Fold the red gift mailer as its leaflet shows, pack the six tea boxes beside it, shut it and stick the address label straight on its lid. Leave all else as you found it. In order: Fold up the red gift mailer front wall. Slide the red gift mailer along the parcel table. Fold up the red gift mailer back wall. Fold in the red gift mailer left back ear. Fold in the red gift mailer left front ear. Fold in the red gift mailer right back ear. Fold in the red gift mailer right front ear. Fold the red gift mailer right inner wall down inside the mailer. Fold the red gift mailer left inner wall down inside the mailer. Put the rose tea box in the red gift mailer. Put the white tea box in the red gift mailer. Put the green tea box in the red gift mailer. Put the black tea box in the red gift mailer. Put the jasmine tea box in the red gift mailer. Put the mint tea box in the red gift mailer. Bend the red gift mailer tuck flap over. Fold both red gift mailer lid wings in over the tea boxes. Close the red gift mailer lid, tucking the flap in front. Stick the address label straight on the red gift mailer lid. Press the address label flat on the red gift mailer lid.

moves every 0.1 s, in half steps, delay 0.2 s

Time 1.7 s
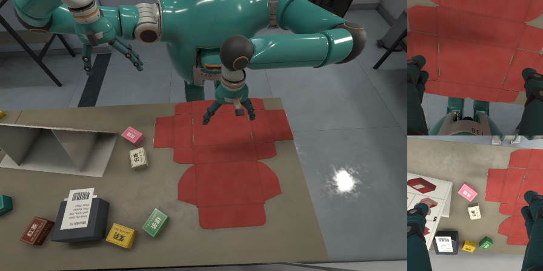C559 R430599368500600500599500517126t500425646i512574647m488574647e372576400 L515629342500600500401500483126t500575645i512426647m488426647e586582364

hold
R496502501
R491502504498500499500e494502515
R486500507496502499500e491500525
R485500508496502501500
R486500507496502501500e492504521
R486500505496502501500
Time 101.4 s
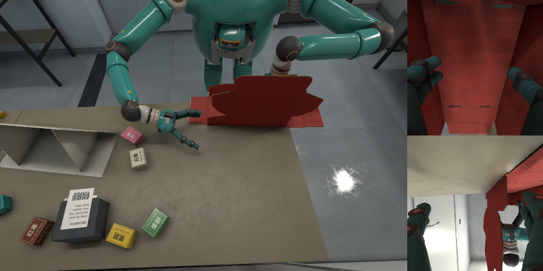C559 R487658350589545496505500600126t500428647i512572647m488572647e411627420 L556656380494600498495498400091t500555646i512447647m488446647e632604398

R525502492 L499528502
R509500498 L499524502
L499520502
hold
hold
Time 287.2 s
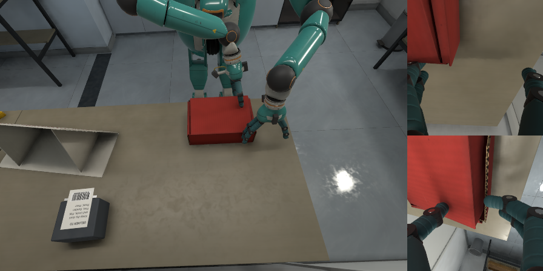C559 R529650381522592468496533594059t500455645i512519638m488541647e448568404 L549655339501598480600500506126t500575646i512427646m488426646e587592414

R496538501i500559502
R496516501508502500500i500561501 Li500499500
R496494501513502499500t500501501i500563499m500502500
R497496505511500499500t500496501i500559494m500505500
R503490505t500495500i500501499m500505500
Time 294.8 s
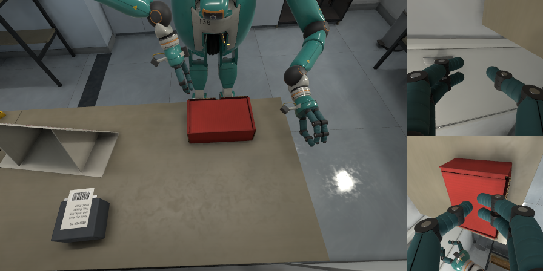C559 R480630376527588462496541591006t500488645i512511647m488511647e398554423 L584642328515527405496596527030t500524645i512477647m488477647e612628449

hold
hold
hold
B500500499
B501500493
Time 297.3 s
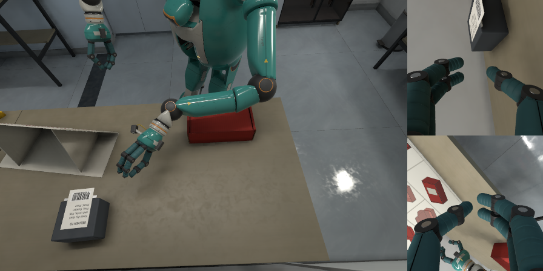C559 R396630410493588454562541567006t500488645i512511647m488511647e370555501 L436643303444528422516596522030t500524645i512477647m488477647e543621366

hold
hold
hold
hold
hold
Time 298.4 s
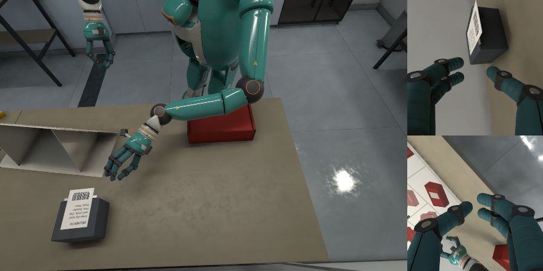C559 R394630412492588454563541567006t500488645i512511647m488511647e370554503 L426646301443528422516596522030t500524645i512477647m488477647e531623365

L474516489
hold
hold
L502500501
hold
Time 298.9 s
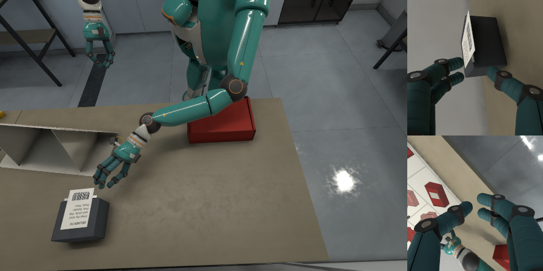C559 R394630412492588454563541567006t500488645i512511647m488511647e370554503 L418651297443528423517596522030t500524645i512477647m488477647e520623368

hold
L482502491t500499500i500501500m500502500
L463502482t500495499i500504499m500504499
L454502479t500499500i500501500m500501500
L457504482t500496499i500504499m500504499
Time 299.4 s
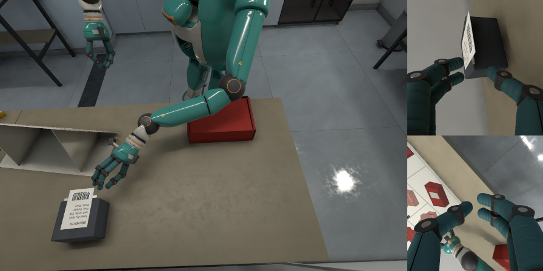C559 R394630412492588454563541567006t500488645i512511647m488511647e370555503 L415652296443527423516596522029t500524645i512477647m488478647e518623368

L470504488t500501500i500499500m500500501
L484502491t500497500i500502500m500503500
L489500493t500499501i500502501
L487500494t500499500i500501500
Lt500495499i500505499m500505499
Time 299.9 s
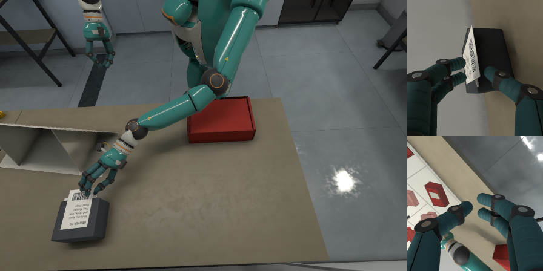C559 R394630412492588454563541567006t500488645i512511647m488511647e370554503 L407652292443528422516596522023t500520645i512480646m488481647e505619371

Lt500499500i500501500m500501500
Lt500496499i500503499m500503499
Lt500497501i500503501m500504501
hold
Lt500497501i500503501m500504501
Lt500496500i500505500m500505500
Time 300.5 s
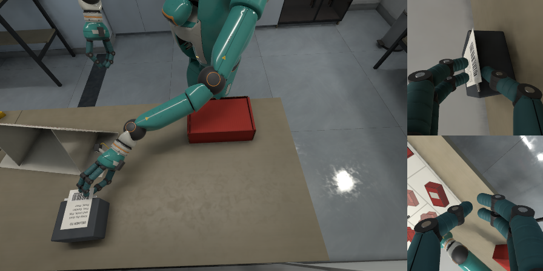C559 R394630412492588454563541567006t500488645i512511647m488511647e370554503 L405652291443528423516596522015t500516644i512484646m488485646e502618372

Lt500495500i500506500m500506500
Lt500495500i500506500m500506500
Lt500496500i500506500m500505500
Lt500502500i500506500
Lt500497498i500502498m500504498
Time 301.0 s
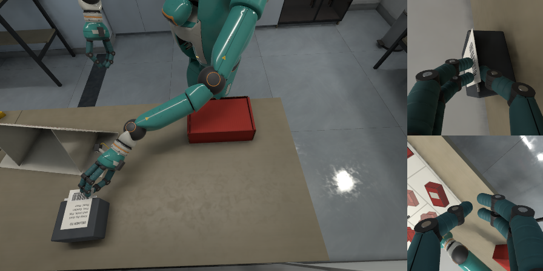C559 R394630412492588454563541567006t500488645i512511647m488511647e370554503 L405652291443528423517596522004t500511645i512489647m488491647e502618372

Lt500492496i500504497m500506496
Lt500488495i500505497m500507496
hold
Lt500491496
L499498502i500506497m500508497
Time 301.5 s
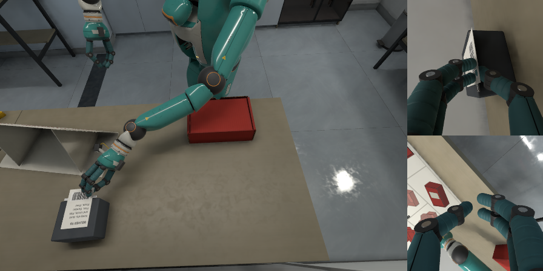C559 R394630412492588454563541567006t500488645i512511647m488511647e370554504 L405652291443528423517596522000t500509645i512494646m488495646e502618372

L499496502
L499492502
L501490504e509494490
L503486505
L507478504
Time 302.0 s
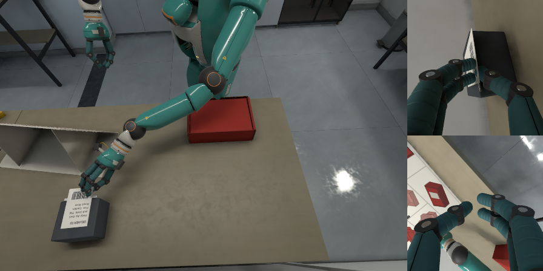C559 R394630412492588454563541567006t500488645i512511647m488511647e370555503 L405651292443528423516596522000t500508644i512494645m488495646e503618371

L513474506
L515474506
L511480505
L504490501
hold
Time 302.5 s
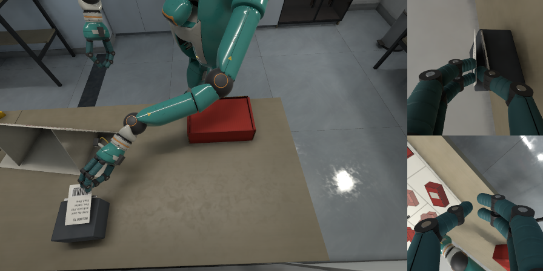C559 R394630412492588454563541567006t500488645i512511647m488511647e370555504 L408646293443528422516596522000t500508644i512494645m488495646e509617368

hold
hold
L511484505
L522470510i500505498
L527464509
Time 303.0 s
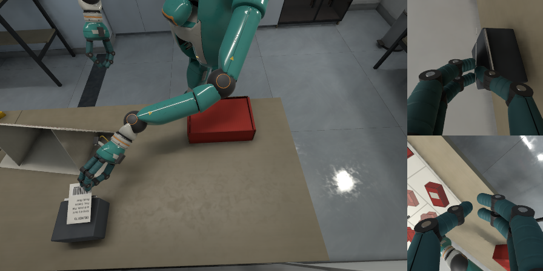C559 R394630412492588454563541567006t500488645i512511647m488511647e370555504 L408644294443528423517596522000t500508644i512494645m488495646e510617367

L527464509
L540472513
L553480518e564496484
L561484521
L557484520
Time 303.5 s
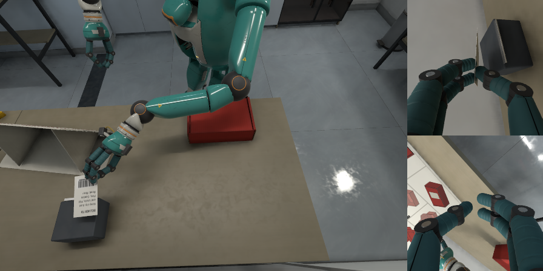C559 R394630412492588454563541567006t500488645i512511647m488511647e370554504 L418635297443528423517596522000t500508644i512494646m488495646e521616363

L534492511
L510496503
hold
hold
hold
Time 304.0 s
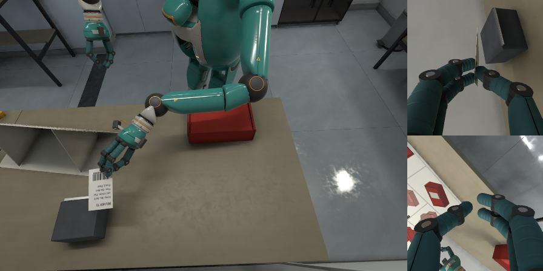C559 R394630412492588454563541567006t500488645i512511647m488511647e370554504 L427632300443528423517596522000t500508644i512494646m488495646e534616361

hold
hold
L501500498
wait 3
B499500503
B498500511
B496501521
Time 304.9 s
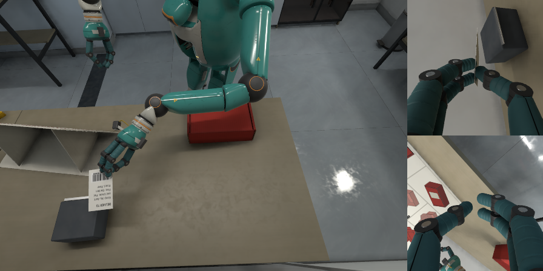C559 R394630412492588454563541567006t500488645i512511647m488511647e370554503 L427633300443528423516596522000t500508644i512494646m488495646e534616361

B494501533
B492501543
B490501553
B489502561
B488502567
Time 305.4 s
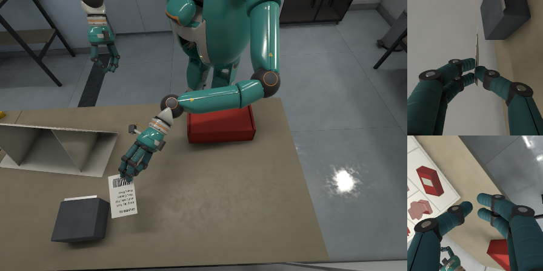C559 R403630404496588453556541572006t500488645i512511647m488511647e370554493 L447633296451528417514596524000t500508644i512494646m488495646e547616367

B487502572
Li500504499m500508496 B486501575
L499498502 B486501577
B486502577
Li500506497 B486502575
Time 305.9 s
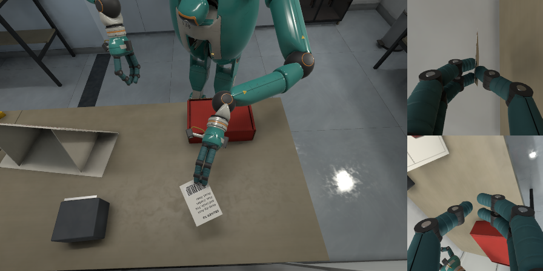C559 R430630387508588454535540584006t500488645i512511647m488511647e375554464 L500633294474528408508596527000t500507644i512494646m488495646e578616388

B487502571
B488501566
B489501560
B490501552
B492501542
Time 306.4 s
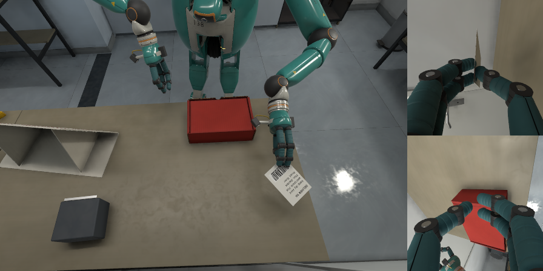C559 R463630377521588458511541591006t500488645i512511647m488511647e389554437 L556632307500528404500596528000t500507644i512493646m488496646e605616419

B494501531
B497501520
B499500509
hold
hold
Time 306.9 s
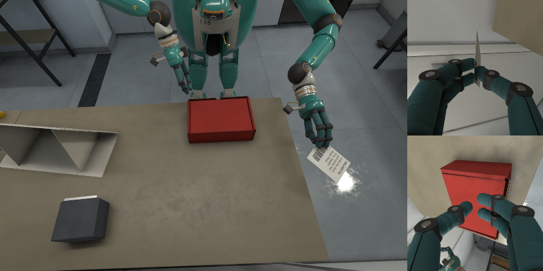C559 R480630376527588461497541591006t500488645i512511647m488511647e399554424 L583632320514528405496596527000t500507644i512493646m488496646e615616438

hold
hold
R508498488500502506500 L471498523499508502500
R513498475501504511500 L440494546498518506500
R519498470501504513500 L431492556500522506500
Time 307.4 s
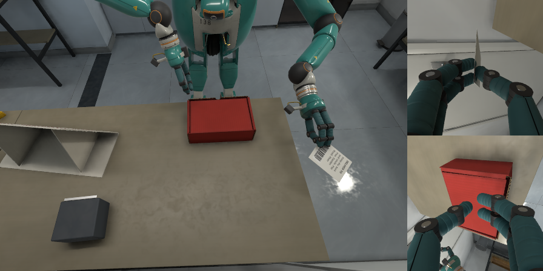C559 R480630376527588462497541591006t500488645i512511647m488511647e399554424 L583632320515528405496596527000t500507644i512493646m488496646e615616439

R517498469501506513500 L430492553500522506500
R515498469501506513500 L428494553500522506500e512502516
R515498469501506513500 L427494555498522506500
R517496469501504513500 L428492553498522506500
R517496469501504513500 L428496553500522506500
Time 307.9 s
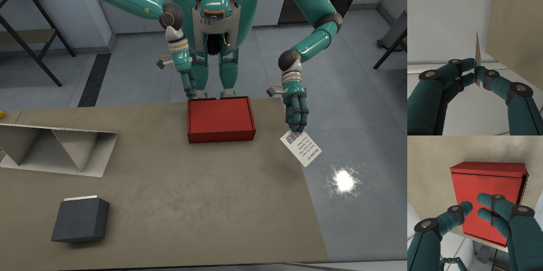C559 R484630368515591462497539592006t500488645i512511647m488511647e409553417 L564631334495528404496596528000t500507644i512493646m488496646e619618444

R517496469501506513500 L430494553500522508500e504504507
R516500471501506513500 L432496554500522508500
R521506477 L435502551500522506500
R524508482 L437508549498524506500
R525512484500500500500 L439512548498524506500
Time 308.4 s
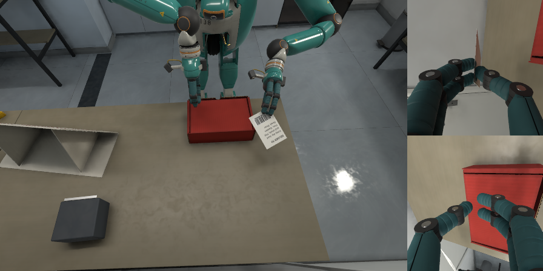C559 R488629360504593462497538592006t500488645i512511647m488511647e422553411 L546629348476526406495596528000t500507644i512493646m488496646e620620447

R527512485 L439512548500524508500
R527512485 L439512548500524508500
R527512485 L439512548500524506500e495510505
R526512486 L440514546498522506500
R526510486 L442514545498522506500
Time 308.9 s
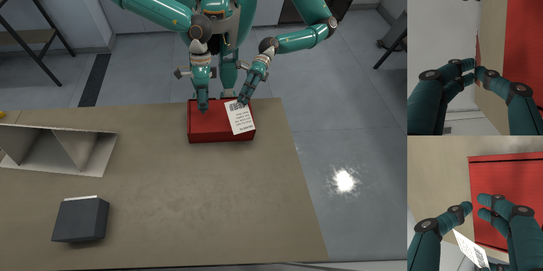C559 R495632355501593463497537593006t500488645i512511647m488511647e430556408 L528631362455524414495596529000t500507644i512493646m488496646e618625451

R526510486 L459516530500518506500
R527512485e533506494 L475518516501512504500
R527512485 L485520508499508502500
R526510486 L488520507499506502500
L491512504
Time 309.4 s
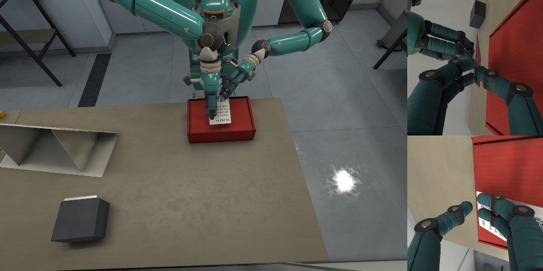C559 R503635351501593463497537593006t500488645i512511647m488511647e439559405 L514636373438520424496596529000t500507644i512493646m488496646e616629452

R504502499 L496504501500502500500
hold
hold
hold
hold
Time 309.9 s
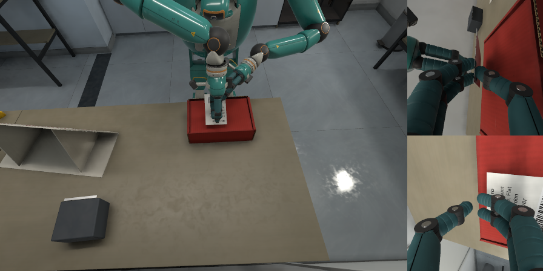C559 R506637349501593462497538593006t500488645i512511647m488511647e443561405 L512639374435519426496596529000t500507644i512493646m488496646e615630453

hold
L499500498
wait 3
R499504498 L500510500
R499508498 L500520500501502498500e500498500
R500510500 L498520499
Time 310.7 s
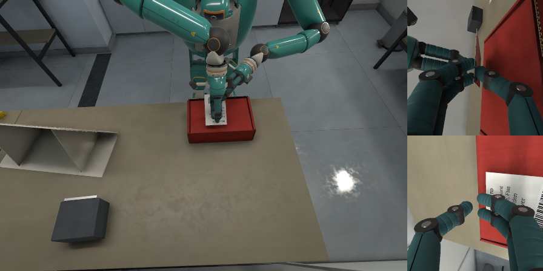C559 R506637349501593462497538593006t500488645i512511647m488511647e442561405 L512639373435519426496596529000t500507644i512493646m488496646e615630453

R500508500 L498510499501500498500
R498512499 L499508502503500495500
R498512499 L501506502506502491500
R500512500 L501506502506504491500
R500514500 L499506504506504491500
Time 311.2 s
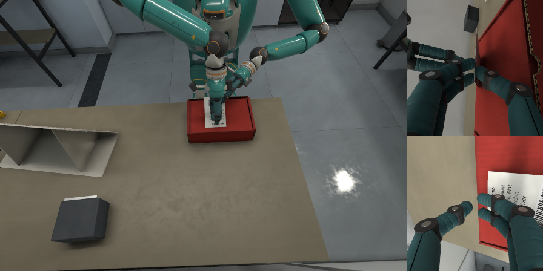C559 R506639349501593462497538593006t500488645i512511647m488511647e443562405 L511642373435521427498595530000t500507644i512493646m488496646e615630452

R500512500 L501508504507504489500
R499512502 L499506502505504489500
R499512502 L499506502505504489500
R500512500 L501506502506502491500
L501504502
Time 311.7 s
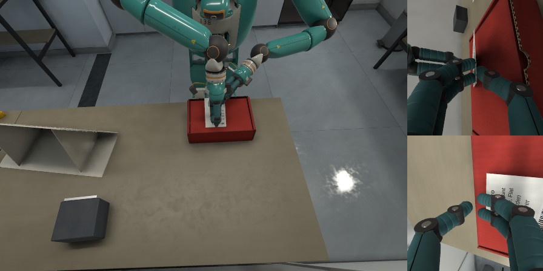C559 R506643349501593462497538593006t500488645i512511647m488511647e443564405 L511645374435532431508593535000t500507644i512494646m488495646e617622446

Li500505499
hold
hold
R499506502
R499512502
R499516502 L500502500
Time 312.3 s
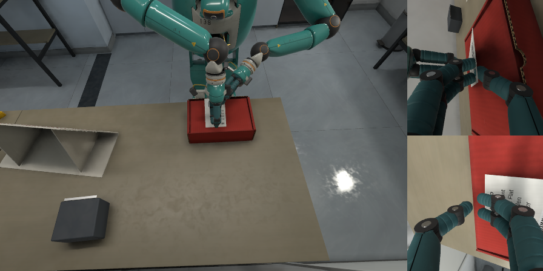C559 R506644349501593462497538593006t500488645i512511647m488511647e443565404 L511645375436536432512592537000t500508644i512494646m488495646e617619444

R500514500
R500510500
R500508500
R500508500
R500508500
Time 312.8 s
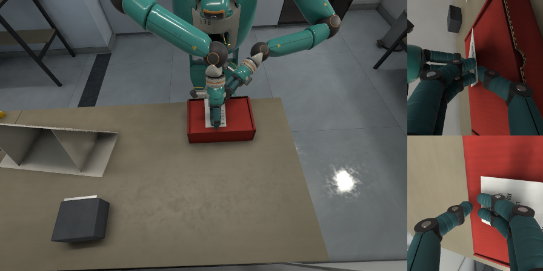C559 R506648349501593462497538593006t500488645i512511647m488511647e443567404 L511645375436536432512592538000t500508644i512494646m488495646e617619444

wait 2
Lt500493497i500503498m500506497
Lt500498499i500501499m500502499
Lt500501500i500499500m500499500
Lt500502500i500498500m500498500
Rm500502501 Lt500504500i500497500m500497500
Lt500505500i500496500m500496500
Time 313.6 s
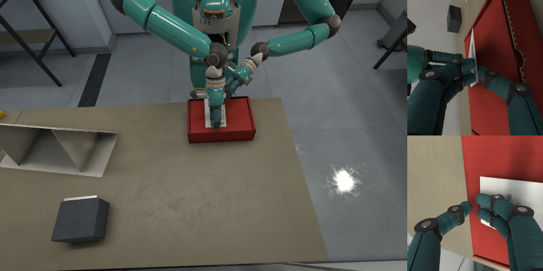C559 R506648349501593463497537593005t500488645i512509646m488509646e443568404 L511645375436537432512592538000t500508645i512493646m488494646e617619444

Ri500502501m500503501 Lt500508500i500494500m500493500
Lt500510500
Ri500503501 Lt500510500i500496500m500495500
Lt500510501
Lt500509501
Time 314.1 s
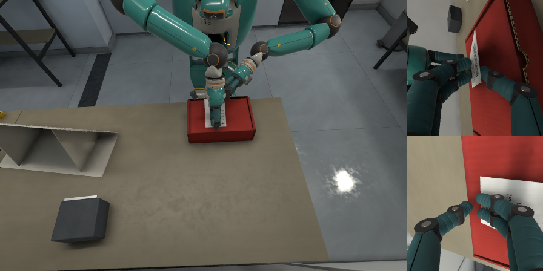C559 R506648349501593463497537593005t500488645i512510647m488510646e443568404 L511645374436536432512592538008t500513644i512487646m488488646e617619443

Rm500503501 Lt500508501
Lt500508501
hold
Lt500507501
Ri500504501
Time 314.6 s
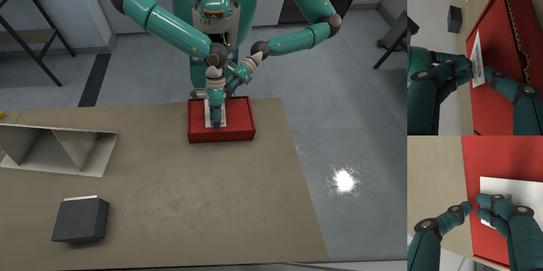C559 R506648349501593462497538593005t500488645i512510646m488510646e443568404 L511644374436537433513592538015t500517645i512485646m488485646e617618443

Rm500504501 L504510507t500506501
L505510514
L506510516t500505501
L507506514498500501500
R500504500 L505504512t500503500
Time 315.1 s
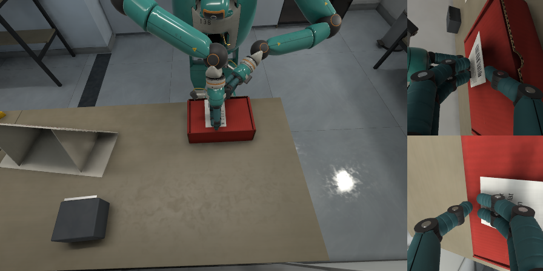C559 R506649349501593462497538593005t500488645i512510646m488510646e443568404 L511645376436537433513591539018t500520646i512485646m488485646e618618444

L505504514t500502500
R499506502m500503502 L503502513t500501500
L504500516t500504500i500497500m500497500
Rm500502501 L509494527
L521488539i500493500m500493500e526492526
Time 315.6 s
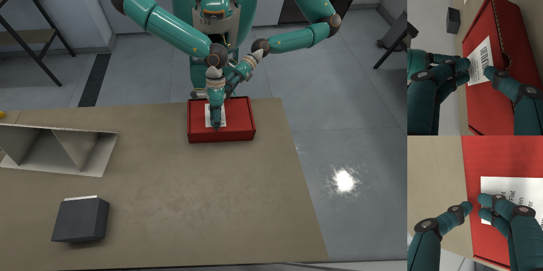C559 R506649349501593462497538592006t500488645i512511646m488511647e443568404 L513645380436537433513592538019t500521646i512485646m488485646e619620447

Ri500502501 L543482534t500503500i500491501m500491501
L561476527t500501500i500493501m500493501
L570474523t500509500i500488500m500488500
Rm500502501 L565476522
Ri500501501 L540488513
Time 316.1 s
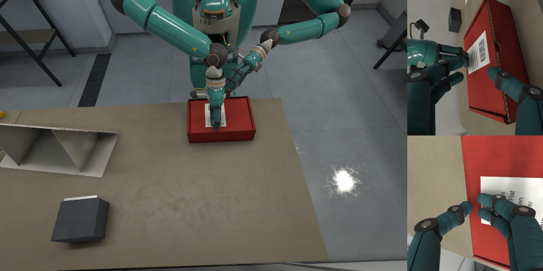C559 R506649349501593462497538592006t500488645i512511647m488511647e443568404 L521641388436536432512592538032t500526646i512476647m488476647e628615455

L514496504
hold
hold
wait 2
R498496508
R499488520
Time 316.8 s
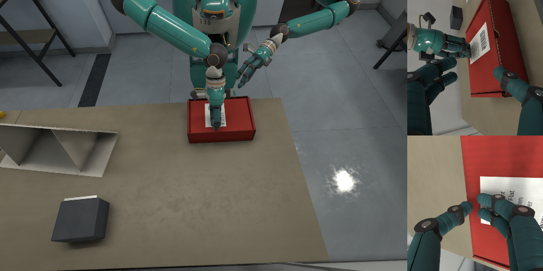C559 R506649349501593462497538593006t500488645i512511647m488511647e443568404 L531638391436536432512592538050t500534646i512467646m488467647e636608461

R499490543i500501500m500501500
R498498560i500499499m500499499e482478504
R498506545m500498499
R499512520 L500502500
R500516508
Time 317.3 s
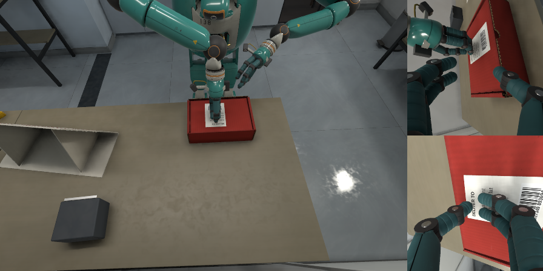C559 R505647358501593462497538592007t500488645i512512647m488512647e440564405 L531638391436536432512592537050t500534646i512467646m488467647e636608461

R500514506
R498508506
R499506504
Rm500502501
Ri500502501m500503501
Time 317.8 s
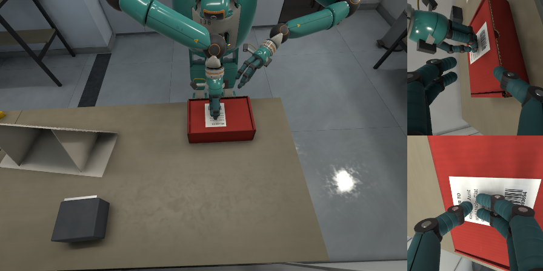C559 R505649361501593462497538592004t500488645i512509646m488509646e440565405 L531638391436536432512592537050t500534646i512467646m488467647e636608461

Ri500503502
Rm500504502
hold
Ri500504502m500504502
R499504504m500505502
R500504508i500505502
R499504510
R499504512m500506502
R499504512i500506502
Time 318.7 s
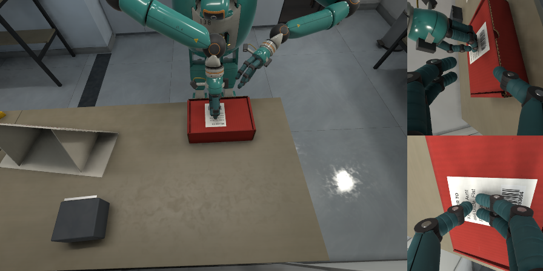C559 R505649362501593462497538592004t500488645i512509646m488509646e439565405 L531638391436536432512592538050t500534646i512467646m488467647e636608461

R499504512m500506502
hold
Ri500506502m500506502
hold
hold
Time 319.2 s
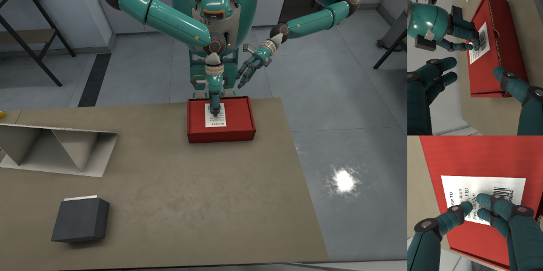C559 R505649365501593462497538592005t500488645i512510646m488510646e439564405 L531638391436536432512592538050t500534646i512467646m488467647e636608461

R496504514 L526494495t500508500i500492500m500492500
R494504523 L554490492t500504500i500496500m500496500
R493506527i500506502 L565488491t500511500i500489500m500489500
R493506527m500505502 L565490491t500503500i500497500m500497500
R493506527 L565488489t500510500i500489500m500489500
R489506524 L563490488t500504500i500496500m500496500
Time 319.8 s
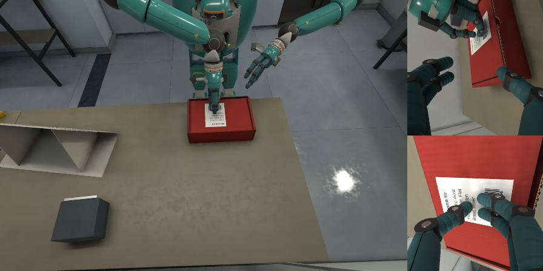C559 R505649368501592462497538592006t500488645i512511647m488511647e437564405 L540636390436536432512592538061t500540646i512462647m488462647e641601466

R481506516 L566490487t500511500i500489500m500489500
R472506503i500505502 L566492485t500504500i500496500m500496500
R479506486 L566492485t500511500i500489500m500489500
R489506470 L566494485t500503500i500497500m500497500
R497506464 L569494483t500510500i500490500m500490500
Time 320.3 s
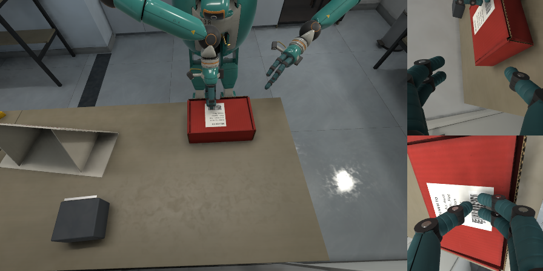C559 R502649373502592462497538592006t500488645i512511647m488511647e433563406 L556634387436536432512592538082t500550646i512451647m488451647e646587475

R500506461i500503502m500503502 L565494482t500515500i500486500m500485500
R500506461 L540496490t500516500i500484500m500484500
R498506460i500502501m500502501 Lt500511500
R496506460 L501500498i500493500m500493500
R498506460m500501501 Lt500504499i500496500m500496500
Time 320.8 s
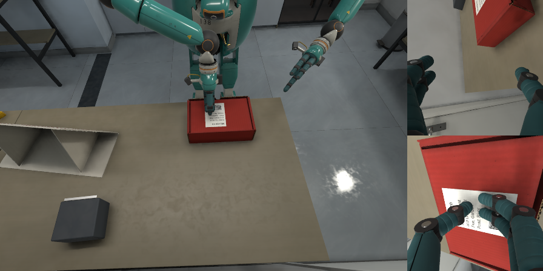C559 R500649365501593463497537593008t500488645i512512647m488512647e434564406 L574632383436536433512592538118t500568646i512433647m488433647e648579480

R500506461i500502501e515504498
R500506463i500501501m500501501
R500504463
R503506466
R513506476
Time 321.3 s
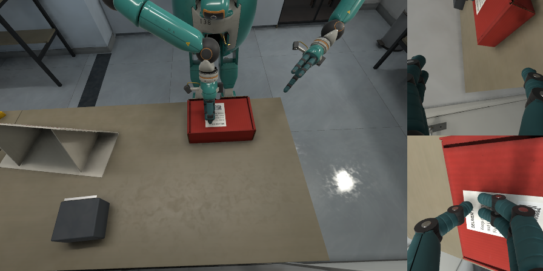C559 R500649355501593463497537593007t500488645i512512647m488511647e437565405 L574632383436536432512592537126t500575645i512426647m488426647e648579480

R523504490
R530504496i500502500
R532504498m500502500
R533504501
R531504502m500503501
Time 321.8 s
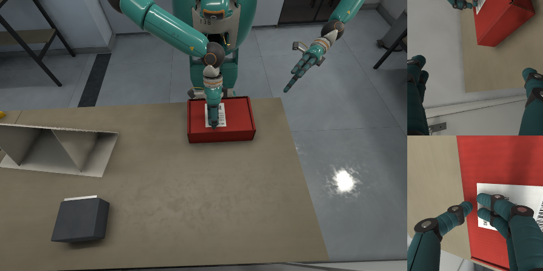C559 R504649350501593463497537593005t500488645i512510647m488510647e442567404 L574632383436536432512592538126t500576645i512426647m488426647e648579480

R519504515
R505504528m500504501
R499506535
R499506535i500503502
R498506537m500504502e494488500
